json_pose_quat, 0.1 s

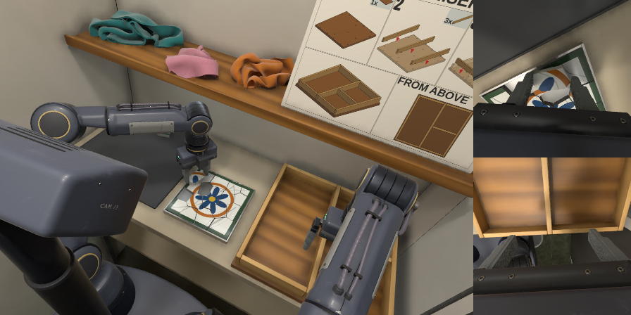R 279 -362 173, 0 0 -100, 0 -100 0, 110. L 430 60 45, 1 0 -100, 84 -55 0, 57. Base. Camera -87 -225 717, 68 21 -70, 41 -91 12
{"right": {"position": [0.279, -0.362, 0.173], "rotation": [0.000, -1.000, 0.001, 0.001], "gripper": 0.110}, "left": {"position": [0.430, 0.060, 0.045], "rotation": [0.001, 0.879, 0.477, 0.003], "gripper": 0.057}, "base": [0.000, 0.000, 0.000]}

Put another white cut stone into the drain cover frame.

{"right": {"rotation": [0.000, -1.000, 0.001, 0.000]}, "left": {"position": [0.425, 0.046, 0.045], "rotation": [0.000, 0.838, 0.545, 0.002], "gripper": 0.053}}
